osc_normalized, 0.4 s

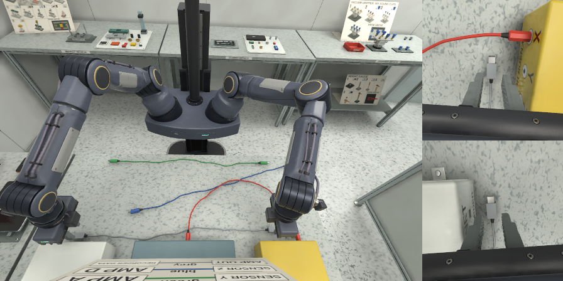R 626 -330 861, 4 -10 -99, -100 -6 -3, 27. L 606 294 861, 3 12 -99, 100 -2 2, 27. Base. Camera 778 56 1490, -63 4 -77, 0 100 5

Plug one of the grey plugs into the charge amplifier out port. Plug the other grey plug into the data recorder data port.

[0.019, -0.004, -0.230, -0.011, -0.012, -0.019, 0.52, 0.000, 0.010, -0.233, -0.001, 0.001, 0.068, 0.52, 0.000, 0.000, 0.000]
